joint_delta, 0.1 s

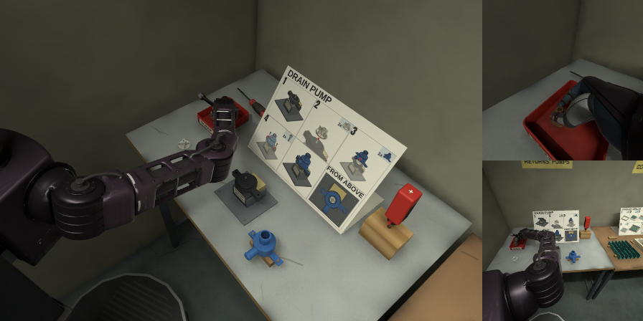R joints 70 28 -84 55 82 -28 44, 687 -87 42, 7 57 -82, 99 -11 0, 4, tips 13 26 105, 13 49 106, 6 37 57, -8 35 50, -18 34 46. Torso joints 680. Base. Camera -118 -577 891, 58 28 -77, 43 -90 0

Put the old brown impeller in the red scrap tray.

R486492505483506511481496t501507498i501494498m500500500r500500500l500500500 B500500500
